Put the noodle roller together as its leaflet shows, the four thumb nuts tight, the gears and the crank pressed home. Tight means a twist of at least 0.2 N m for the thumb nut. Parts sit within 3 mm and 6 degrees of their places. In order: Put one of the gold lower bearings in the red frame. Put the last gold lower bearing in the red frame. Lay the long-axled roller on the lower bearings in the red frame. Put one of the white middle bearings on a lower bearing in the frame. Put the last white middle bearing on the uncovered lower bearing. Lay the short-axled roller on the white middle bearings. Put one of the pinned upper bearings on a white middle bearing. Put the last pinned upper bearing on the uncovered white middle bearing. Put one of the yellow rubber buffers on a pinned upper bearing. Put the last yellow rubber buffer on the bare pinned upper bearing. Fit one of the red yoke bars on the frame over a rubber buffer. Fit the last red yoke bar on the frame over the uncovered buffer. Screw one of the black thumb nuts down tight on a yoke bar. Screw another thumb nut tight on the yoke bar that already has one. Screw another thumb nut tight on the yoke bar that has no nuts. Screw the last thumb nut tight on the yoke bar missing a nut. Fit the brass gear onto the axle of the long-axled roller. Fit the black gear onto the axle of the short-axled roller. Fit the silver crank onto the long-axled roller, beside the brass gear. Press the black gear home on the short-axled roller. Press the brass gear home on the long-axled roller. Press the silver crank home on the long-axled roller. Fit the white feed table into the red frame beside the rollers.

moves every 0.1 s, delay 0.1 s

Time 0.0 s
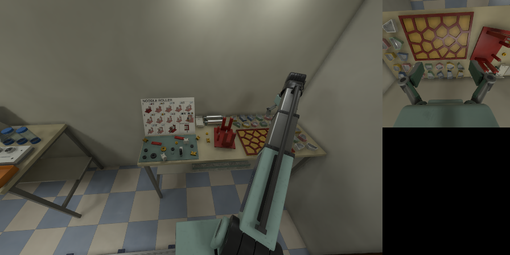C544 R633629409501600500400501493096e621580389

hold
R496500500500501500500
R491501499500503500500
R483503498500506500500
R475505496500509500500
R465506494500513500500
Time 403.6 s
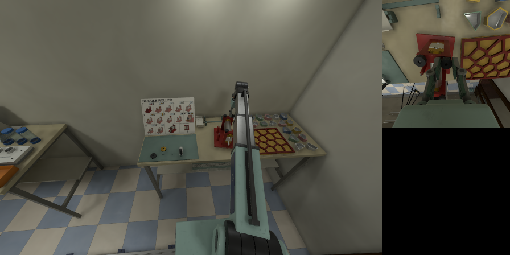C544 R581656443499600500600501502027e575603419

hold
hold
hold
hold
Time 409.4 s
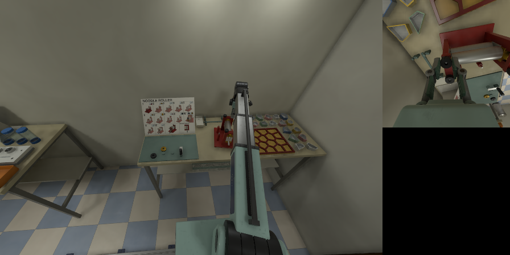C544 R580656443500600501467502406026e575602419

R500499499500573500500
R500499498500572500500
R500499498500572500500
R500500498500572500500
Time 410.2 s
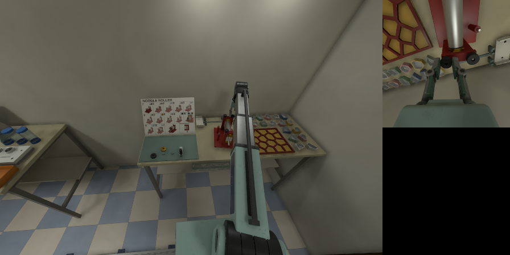C544 R580656443502600500405502532026e575602419

R499500499500572501500
R499500499500572501500
R499500499500573501500
R498500499500573501500
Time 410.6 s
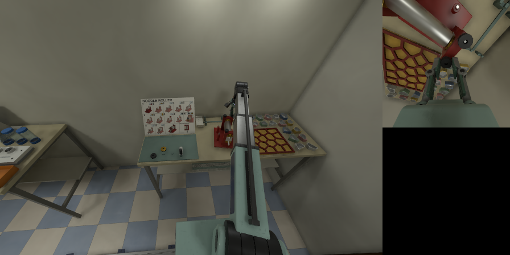C544 R581656444501600499454501589026e575603419

R498500499500573501500
R498500499500572500500
R498500499500572500500
R498500499500572500500
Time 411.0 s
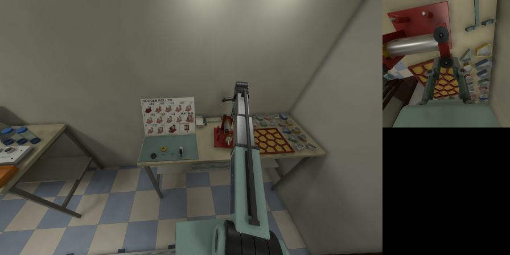C544 R581656443500600499530501595026e576603419

R498500500501573500500
R498500500501573500500
R498500500501567500500
R499500500501556500500
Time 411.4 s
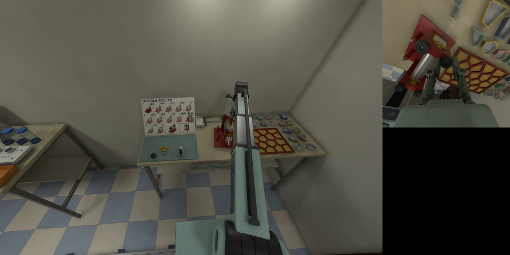C544 R581656443499600499592501539026e575603419

R499500500501540500500
R499500500500524500500
R499500501500511500500
hold
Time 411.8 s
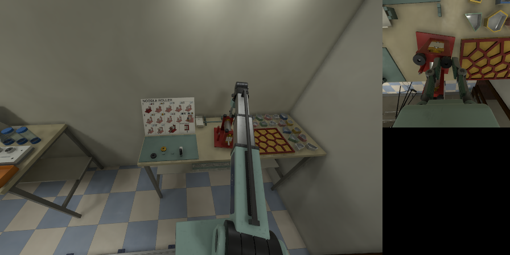C544 R581656443499600500600501505026e575603419

hold
hold
R499500500500500500515
R499500500500500500509
hold
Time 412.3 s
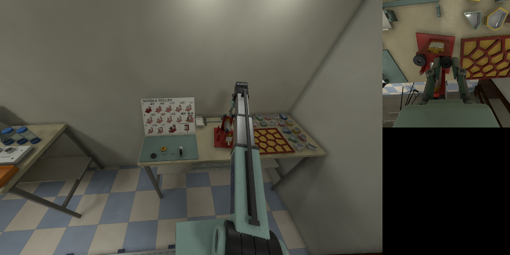C544 R581656443499600500600501503026e575603419

hold
R500500500500498500500
R501500501500489500500
R500500501500477500500
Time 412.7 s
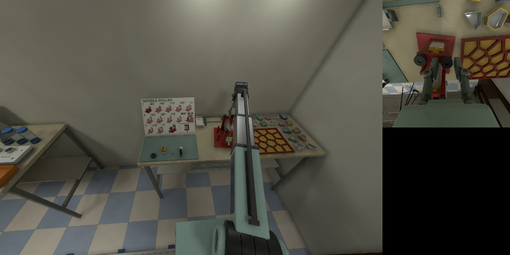C544 R581656443499600500600501504035e575603419

R500500500500459500500
R500500499500444500500
R500500499500434500500
R500500500500430500500
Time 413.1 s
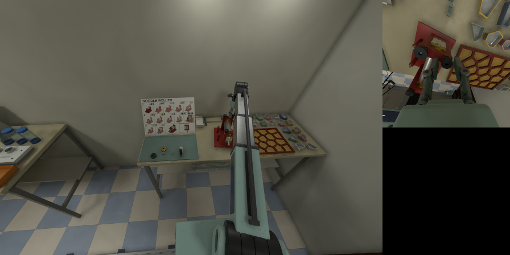C544 R581656443499600500584501553035e575603419

R501499500500428500500
R501499500500428500500
R501499500500428500500
R500500500500428500500
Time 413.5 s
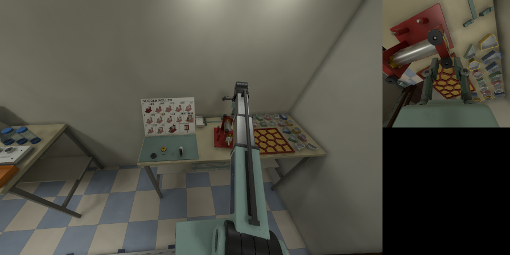C544 R581656443500600499523501597035e576602418

R500500500500428500500
R500500500499428500500
R500500500499427500500
R500500500500427500500
